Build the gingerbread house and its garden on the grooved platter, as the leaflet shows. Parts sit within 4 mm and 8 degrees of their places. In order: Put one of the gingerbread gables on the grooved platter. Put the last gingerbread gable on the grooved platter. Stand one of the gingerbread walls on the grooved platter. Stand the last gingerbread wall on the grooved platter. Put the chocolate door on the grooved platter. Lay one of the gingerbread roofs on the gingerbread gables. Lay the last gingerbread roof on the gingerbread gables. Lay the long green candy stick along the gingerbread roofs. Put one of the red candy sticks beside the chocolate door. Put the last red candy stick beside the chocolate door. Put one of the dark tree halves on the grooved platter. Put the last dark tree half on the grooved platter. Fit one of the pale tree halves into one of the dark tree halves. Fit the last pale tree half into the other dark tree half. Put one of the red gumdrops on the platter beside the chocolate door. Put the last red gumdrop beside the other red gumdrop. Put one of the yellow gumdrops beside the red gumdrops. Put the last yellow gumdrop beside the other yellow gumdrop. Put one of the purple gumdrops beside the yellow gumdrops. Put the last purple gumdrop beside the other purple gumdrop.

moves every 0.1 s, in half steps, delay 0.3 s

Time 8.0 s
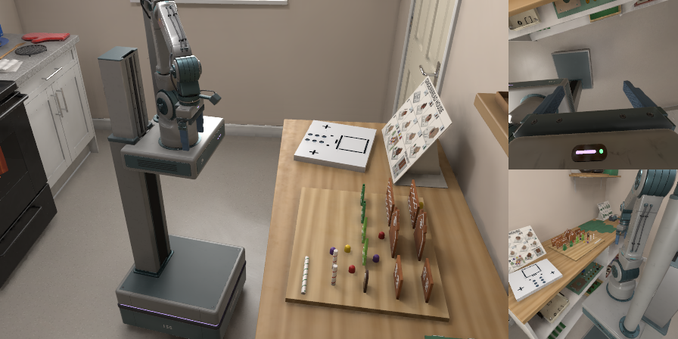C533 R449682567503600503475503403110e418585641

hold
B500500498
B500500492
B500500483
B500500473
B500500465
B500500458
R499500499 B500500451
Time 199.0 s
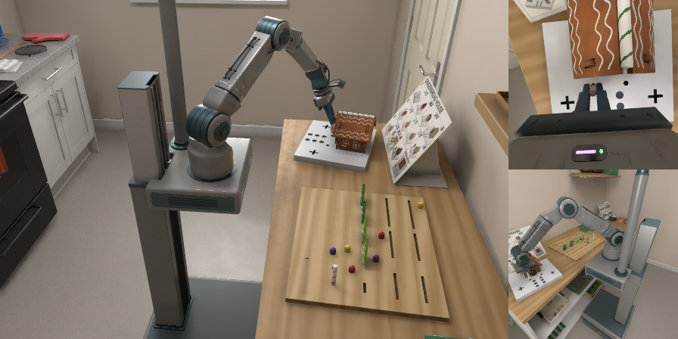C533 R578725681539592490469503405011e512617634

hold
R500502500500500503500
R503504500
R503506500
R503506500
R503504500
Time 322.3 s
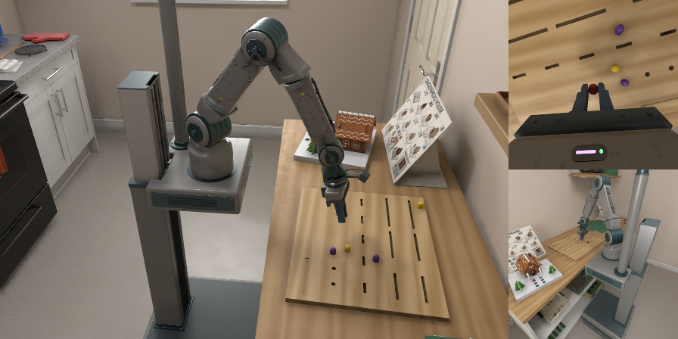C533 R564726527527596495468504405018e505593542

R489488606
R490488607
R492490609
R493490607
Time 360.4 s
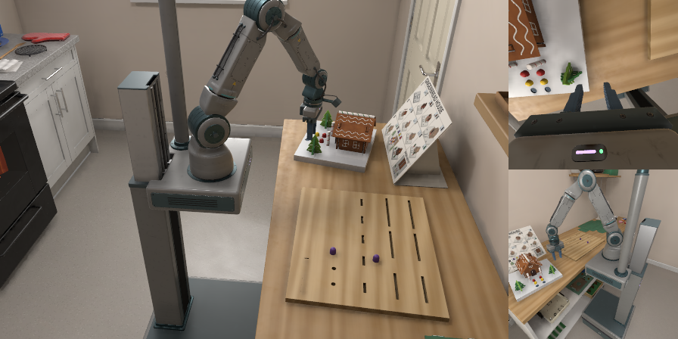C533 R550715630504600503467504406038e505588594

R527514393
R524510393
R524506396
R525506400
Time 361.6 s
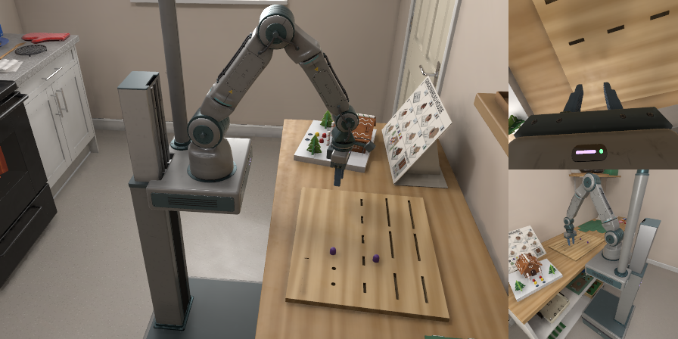C533 R567722565503600503467504406038e514592564

R527510396
R527510396
R527508396
R525508394
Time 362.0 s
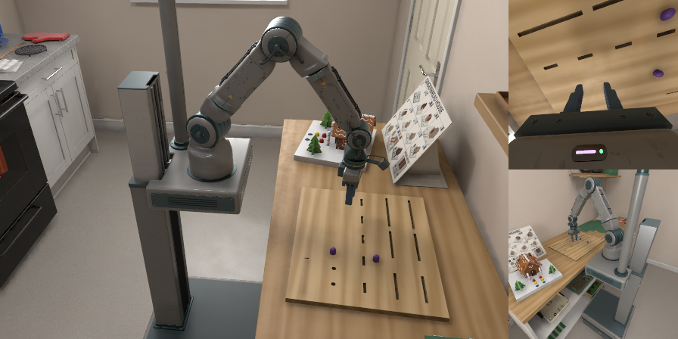C533 R573724542503600503467504406038e517597551

R524508396
R524510398
R522518411
R521528427
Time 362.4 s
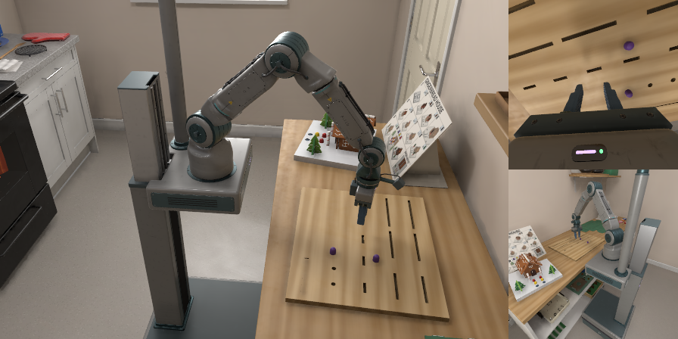C533 R579725520503600503467504406038e520604540

R515542452
R510552473
R506552492
R504542499
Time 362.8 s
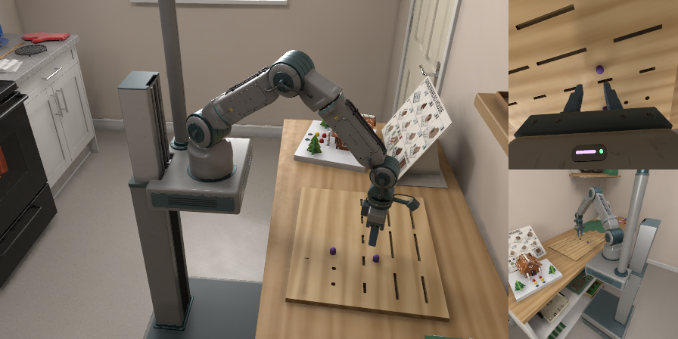C533 R584729502503600503467504406038e523613530

R503530500
R503520500
hold
hold
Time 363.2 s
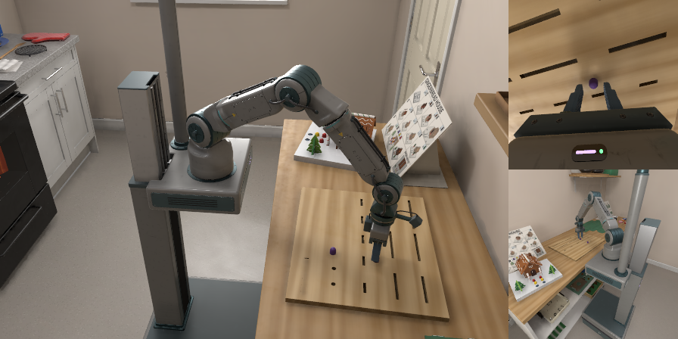C533 R585739498503600503467504406038e527620527

hold
hold
R501502499500500500497
R503504497
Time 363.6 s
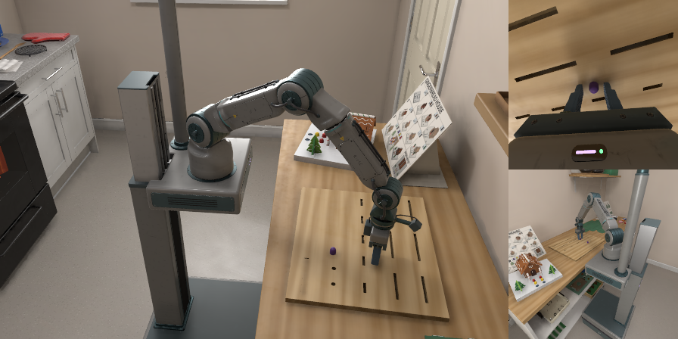C533 R586742498503600503467503406038e528622526

R501506496500500500497
hold
R499500499500500500497
hold
R500500500500500500497
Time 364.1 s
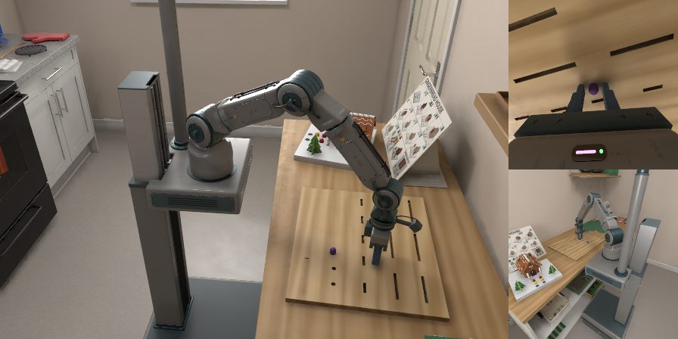C533 R586743498503600503467504406032e528623526

hold
R500500500500500500497
hold
R500500500500500500497
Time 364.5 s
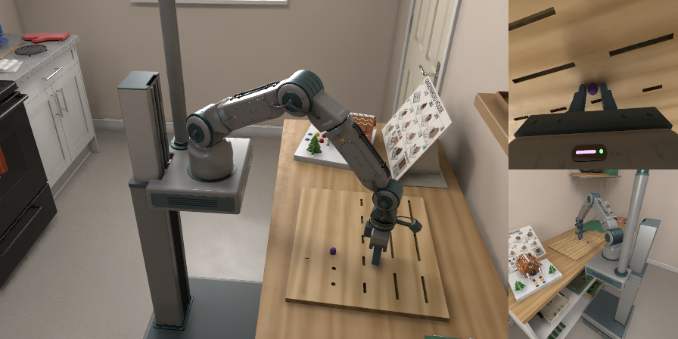C533 R586743498503600503467504406026e528623526

hold
R500500500500500500497
hold
hold
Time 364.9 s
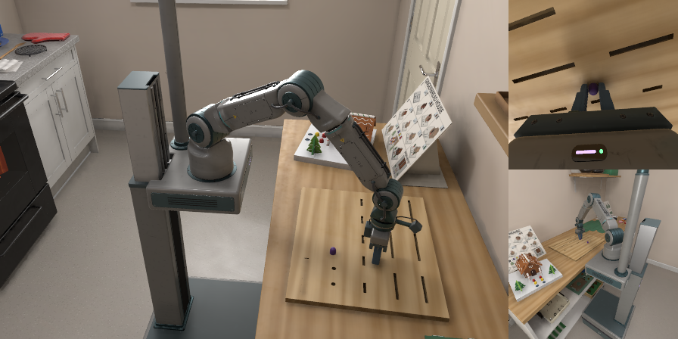C533 R586743498503600503467504406020e528623526

R500490500
R500480500
R499466501
R497460503
R496452513500498500500
R494450528
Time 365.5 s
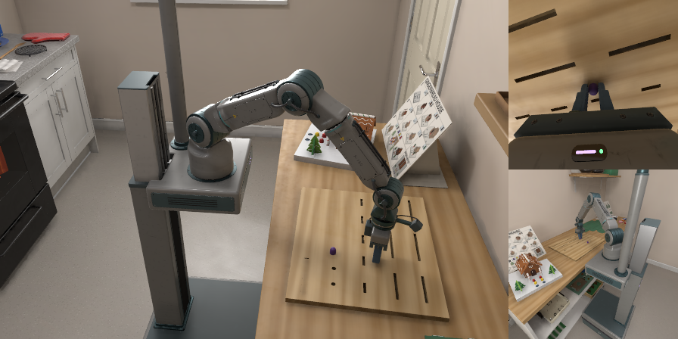C533 R586741498503600503467504406018e527622526

R485462559
R475478583
R468486596
R469488597
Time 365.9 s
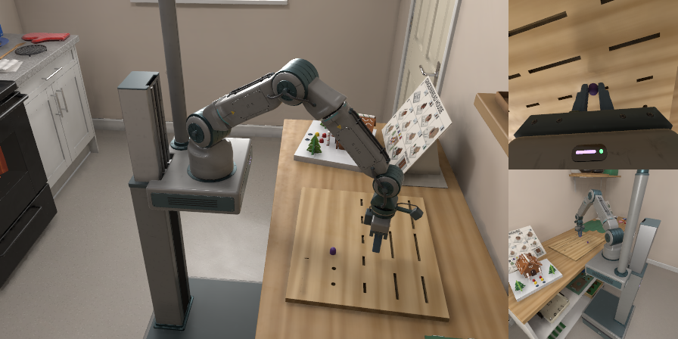C533 R585731500503600503468504405018e524615529

R468490601e483460545
R468492604
R468490604
R471488604
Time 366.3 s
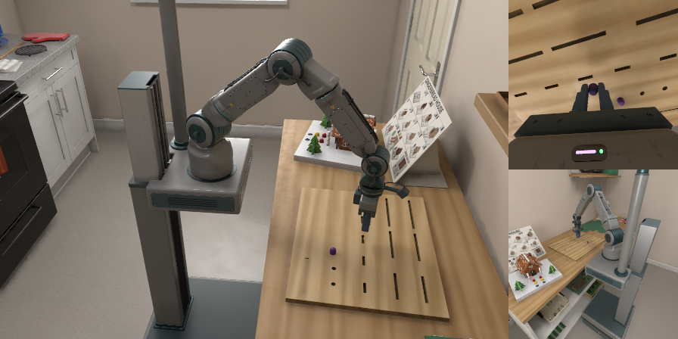C533 R579728519504600502468503405018e521605540

R473488604
R472488603
R469490603
R469490603
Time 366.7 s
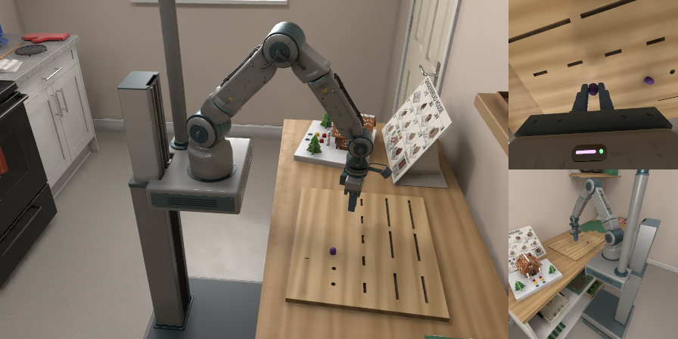C533 R572726540504600502468503405018e517598550

R471490604
R471490604
R469490603
R469488603
